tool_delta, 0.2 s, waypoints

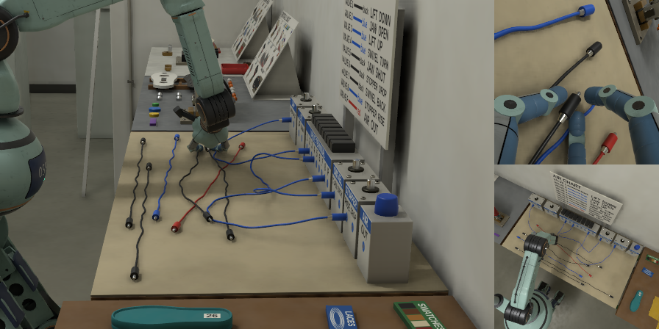R -93 543 2079, -12 56 82, 82 -41 40, 22, tips 0 -20 147, 15 9 147, -17 10 147. Base. Camera 1344, 1 28 96, 100 -2 0

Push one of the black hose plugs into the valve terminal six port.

R498499500500500500494t500504498i495497498m504497498 B500500500
